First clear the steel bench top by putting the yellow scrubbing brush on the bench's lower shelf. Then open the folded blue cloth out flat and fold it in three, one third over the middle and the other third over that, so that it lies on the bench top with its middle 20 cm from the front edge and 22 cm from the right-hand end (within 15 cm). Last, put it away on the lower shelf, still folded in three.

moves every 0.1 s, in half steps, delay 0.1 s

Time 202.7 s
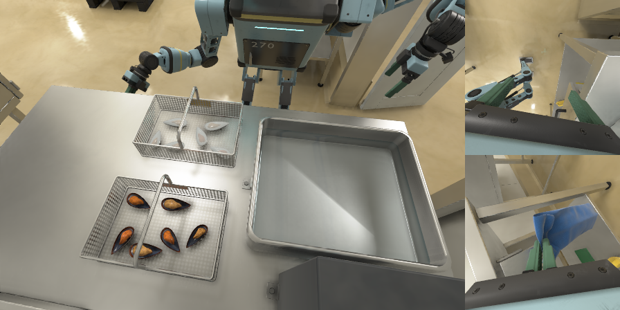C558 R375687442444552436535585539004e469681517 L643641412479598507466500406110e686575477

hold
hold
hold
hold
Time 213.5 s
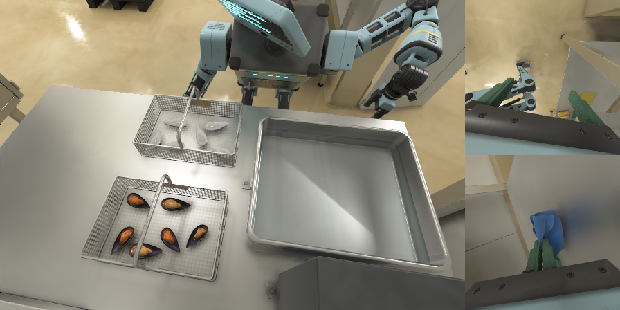C558 R382784368480560423514580558004e441717461 L643682412479597508466500406110e679608478

R508540555528500492500
R508538555528500492500
R510538554528500492500
R508536553528498492500
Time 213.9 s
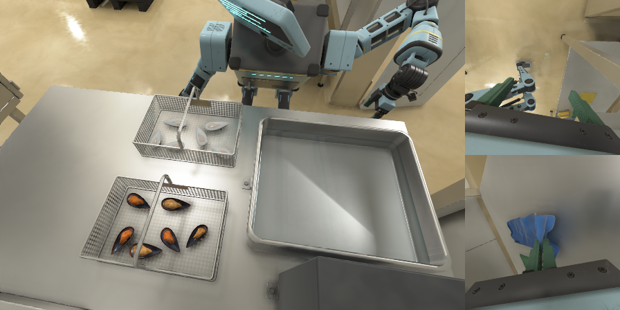C558 R384793380484576437518565574004e439716467 L643682412479597508466500406110e679608478

R508528539520498494500
R504512519509500498500
R501502504
hold
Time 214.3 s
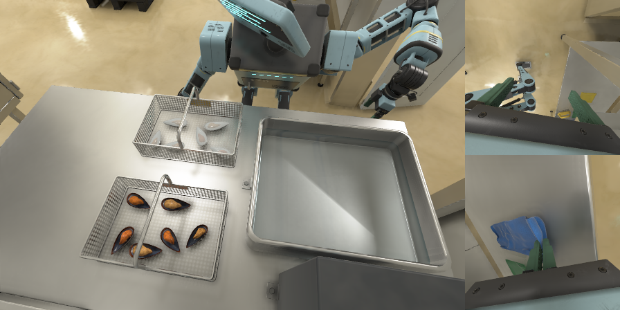C558 R385796385486582444519558579004e438716468 L643682412479597508466500406110e679608478

R498500498
hold
R500500498504500499500
R502498500518500500500
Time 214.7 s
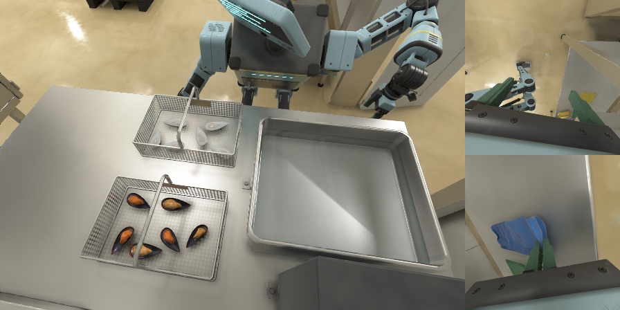C558 R385796385486582444519558579004e438716468 L643682412479597508466500406110e679608478

R502496502531498501500
R500496502534498502500
R500496502536500502500
R500496502536500502500
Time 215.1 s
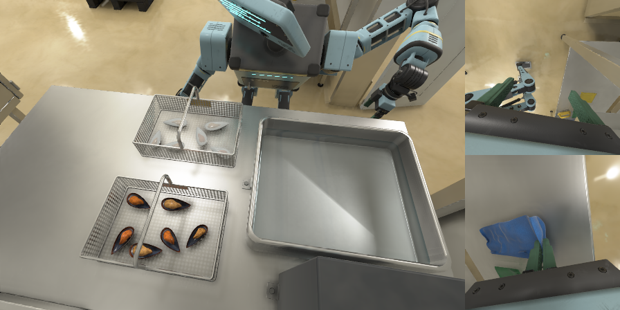C558 R385796385485593466518537591004e436713461 L643682412479597508466500406110e679608478

R498498502534500504500
R498506500524500501500
R499512496516500500500
R499516494510500500500
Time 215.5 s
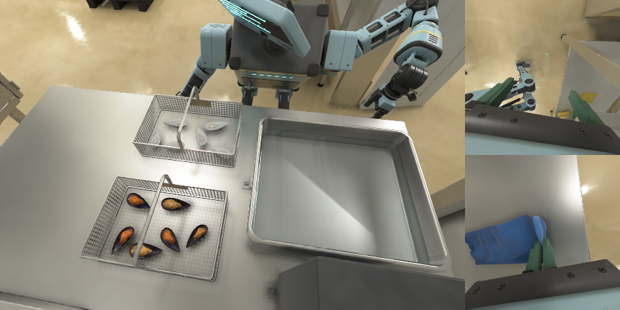C558 R385797385484597484518519596004e435709450 L643682412479597508466500406110e679608478

R500514492506500499500
hold
R500502498
hold
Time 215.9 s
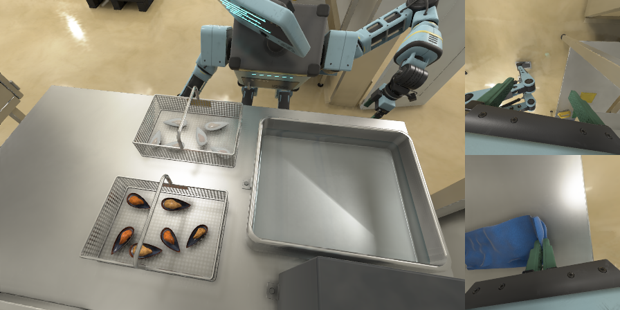C558 R385798384485598486518516597004e436707444 L643682412479597508466500406110e679608478

R500502500
hold
hold
R500504500
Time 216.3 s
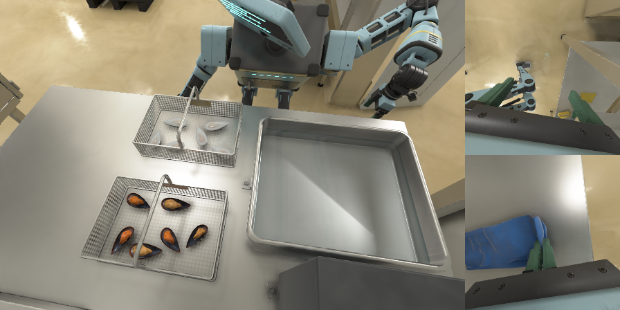C558 R385799384485598486518517597004e436707444 L643682412479597508466500406110e679608478

R500508500
hold
hold
hold
R503504507502500500512
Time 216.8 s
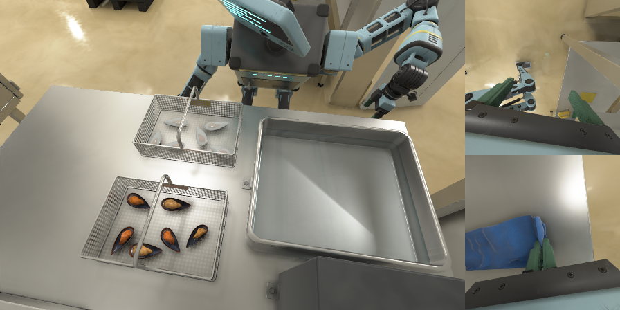C558 R385799384485598486518517597004e436707443 L643682412479597508466500406110e679608478

R503502513504500499524
R503502515504500499500
R501498513504502499517
R503500515506502499500
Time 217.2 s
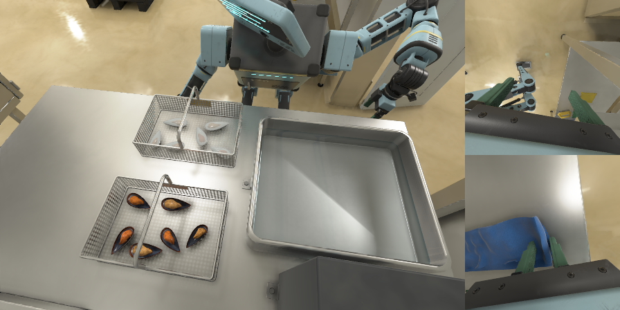C558 R385799387485598489518514597034e436708445 L643682412479597508466500406110e679608478

R503500515506500499511
R503500513506500499500
R503502513507502497510
R502502511507502497500
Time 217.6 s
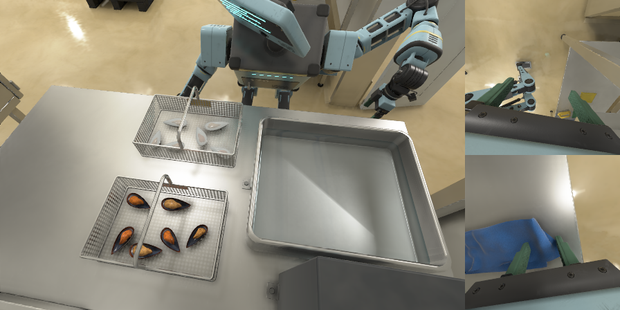C558 R386799389486599493519509598057e436708446 L643682412479597508466500406110e679608478

R502500511504500499500
hold
R499500504502500500500
R500500500
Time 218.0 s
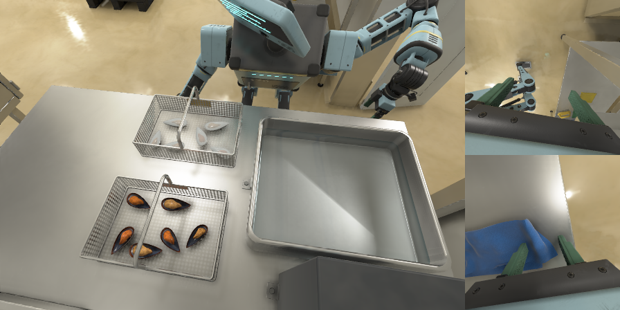C558 R386799391487599496520506598061e436708447 L643682412479597508466500406110e679608478

hold
hold
hold
R500476500
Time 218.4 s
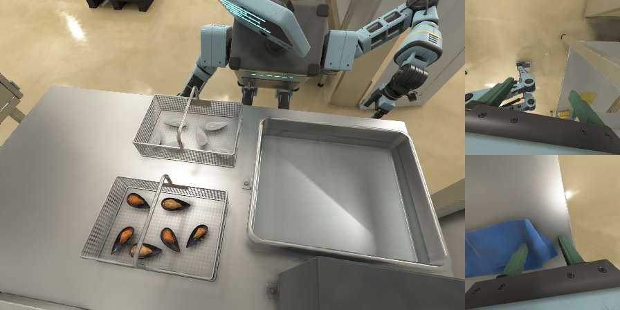C558 R386799391486599497520506598061e436708447 L643682412479597508466500406110e679608478

R500452500498500500500
R499446506496500499500
R499454512490498500507
R498464518480498499500
